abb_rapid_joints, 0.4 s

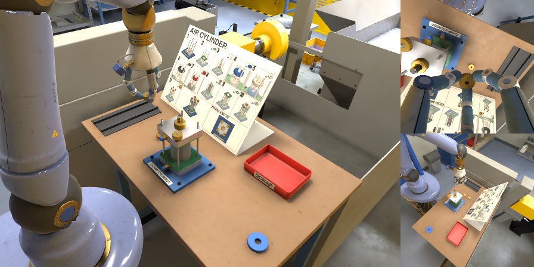R joints -11 6 16 107 -2 67 -49, 408 163 213, 0 0 -100, 25 97 0, 21, tips 0 -19 146, 16 9 145, -16 9 145. Torso joints 514. Base. Camera 1 -407 646, 57 52 -64, 69 -72 3
MoveAbsJ [-10.6,6.1,15.7,106.7,-1.9,67.5,-48.7], vmax, fine, tool0;
g_MoveTo 20.6;
Set_thumb [0.0,-18.7,145.8];
Set_index [15.6,8.7,145.5];
Set_middle [-16.0,9.1,145.2];
Set_torso [513.7];
Set_base [0.0,0.0,0.0];

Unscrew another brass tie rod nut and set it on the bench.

MoveAbsJ [-15.2,10.3,16.3,106.3,-3.2,63.7,-25.9], vmax, fine, tool0;
g_MoveTo 5.3;
Set_thumb [0.0,-0.8,136.8];
Set_index [-4.3,-3.3,133.5];
Set_middle [4.0,-3.8,132.2];
Set_base [0.0,-0.1,0.0];
